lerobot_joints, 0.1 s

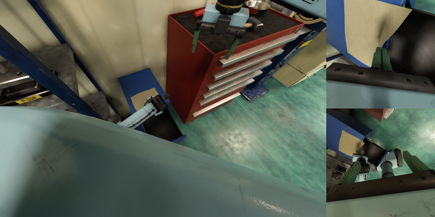R joints 97 10 -86 73 -85 97 -117, 499 -18 1044, 0 0 -100, 0 -100 0, 110. L joints 8 11 -31 90 -15 -85 -10, 419 213 654, 33 36 -87, -58 -65 -49, 2. Torso joints 274. Camera 84 21 1289, 48 16 -87, 32 -95 0
{"right_j1.pos": 96.8, "right_j2.pos": 10.4, "right_j3.pos": -85.8, "right_j4.pos": 73.2, "right_j5.pos": -85.1, "right_j6.pos": 97.1, "right_j7.pos": -116.7, "right_grip.pos": 100, "left_j1.pos": 8.2, "left_j2.pos": 10.8, "left_j3.pos": -31.5, "left_j4.pos": 89.6, "left_j5.pos": -15.3, "left_j6.pos": -85.1, "left_j7.pos": -10.3, "left_grip.pos": 2, "t1.pos": 273.7}

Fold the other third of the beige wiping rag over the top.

{"right_j1.pos": 96.8, "right_j2.pos": 10.4, "right_j3.pos": -85.8, "right_j4.pos": 73.1, "right_j5.pos": -85.1, "right_j6.pos": 97.1, "right_j7.pos": -116.7, "right_grip.pos": 100, "left_j1.pos": 10.0, "left_j2.pos": 11.1, "left_j3.pos": -27.1, "left_j4.pos": 89.9, "left_j5.pos": -5.4, "left_j6.pos": -87.7, "left_j7.pos": -15.7, "left_grip.pos": 1, "t1.pos": 273.7}
